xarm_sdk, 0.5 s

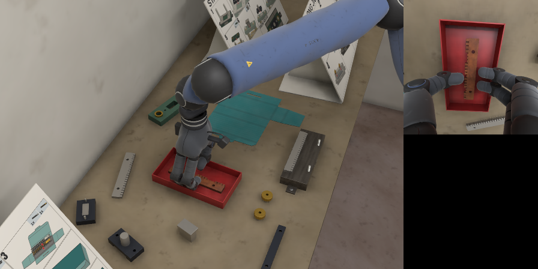R 695 62 25, -1 0 -100, -27 96 0, 26, tips 0 -25 158, 15 23 160, -15 24 160. Base. Camera 86 670 987, 50 -52 -69, -73 -69 -1
arm.set_servo_cartesian([694.6, 62.0, 25.0, 180.0, -0.3, -164.6])
arm.set_gripper_position(145)
arm.move_thumb(0.0, -25.0, 158.4)
arm.move_index(15.2, 23.5, 160.5)
arm.move_middle(-15.2, 23.5, 160.3)
base.move(0.0, 0.0, 0.0)

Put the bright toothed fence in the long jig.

arm.set_servo_cartesian([696.6, 63.5, 55.0, 179.9, -0.3, -165.3])
arm.set_gripper_position(172)
arm.move_thumb(0.0, -27.5, 158.5)
arm.move_index(15.2, 25.9, 160.5)
arm.move_middle(-15.2, 25.9, 160.3)
base.move(-0.1, 0.1, 0.0)
